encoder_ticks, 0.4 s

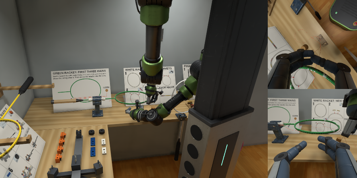R joints -71 11 38 -109 -49 -133, 417 99 910, 92 -30 -24, -28 -95 10, 29, tips 0 -24 145, 12 22 146, -12 22 146. L joints -38 14 65 -9 -98 -26, 448 -68 898, 15 -30 -94, -41 85 -34, 0, tips 0 5 128, 12 -5 130, -12 -4 130. Torso joints 845. Base. Camera -555 660 1561, 79 -45 -42, -49 -87 3
1238,2168,2480,809,1486,540,29,0,-24,145,12,22,146,-12,22,146,1615,2209,2790,1943,938,1756,0,0,5,128,12,-5,130,-12,-4,130,845,0,0,2048

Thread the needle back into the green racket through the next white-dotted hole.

1238,2168,2480,809,1486,540,29,0,-24,146,12,22,147,-12,22,147,1615,2210,2790,1943,938,1756,0,0,3,127,12,-3,129,-12,-3,129,845,0,0,2048
